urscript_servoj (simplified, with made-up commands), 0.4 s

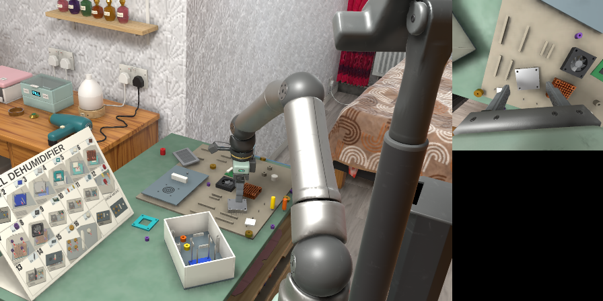R joints 60 49 16 85 -16 48 -66, 426 -455 73, 0 0 -100, 47 -88 0, 76. Torso joints 480. Base. Camera -114 744 921, 39 -79 -47, -88 -46 5
servoj([1.0532, 0.8586, 0.2821, 1.4886, -0.2858, 0.8325, -1.1600])
rq_move(79)
set_torso([0.480])
set_base([0.000, 0.000, 0.0000])

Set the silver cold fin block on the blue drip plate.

servoj([1.0370, 0.9211, 0.2649, 1.4786, -0.2977, 0.7790, -1.1488])
